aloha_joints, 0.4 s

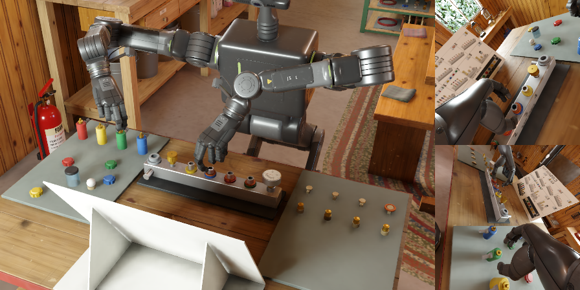R joints 139 82 -113 111 114 -68 -21, 436 -329 98, 0 1 -100, 65 76 1, 43, tips 15 18 124, 24 75 125, 6 75 125, -10 40 66, -22 39 59. L joints 132 25 -111 107 85 -53 58, 508 2 93, 0 0 -100, -88 48 0, 42, tips 15 -18 124, 23 -75 126, 6 -75 125, -10 -41 66, -21 -39 60. Torso joints 180. Base. Camera 1540 442 896, -77 -32 -56, -38 92 0
[2.305, 0.444, -1.933, 1.867, 1.483, -0.930, 1.020, 0.44, 0.015, -0.018, 0.124, 0.023, -0.075, 0.126, 0.006, -0.075, 0.125, -0.010, -0.041, 0.066, -0.021, -0.039, 0.060, 2.425, 1.434, -1.977, 1.946, 1.986, -1.182, -0.372, 0.44, 0.015, 0.018, 0.124, 0.024, 0.075, 0.125, 0.006, 0.075, 0.125, -0.010, 0.040, 0.066, -0.022, 0.039, 0.059, 0.180, 0.000, 0.000, 0.000]

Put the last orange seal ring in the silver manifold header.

[2.367, 0.715, -1.880, 1.934, 1.687, -0.973, 0.625, 0.44, 0.015, -0.018, 0.124, 0.023, -0.075, 0.126, 0.006, -0.075, 0.125, -0.010, -0.041, 0.066, -0.021, -0.039, 0.060, 2.426, 1.433, -1.976, 1.945, 1.987, -1.183, -0.371, 0.44, 0.015, 0.017, 0.124, 0.024, 0.075, 0.125, 0.006, 0.075, 0.125, -0.010, 0.040, 0.066, -0.021, 0.039, 0.059, 0.179, 0.000, 0.000, 0.000]
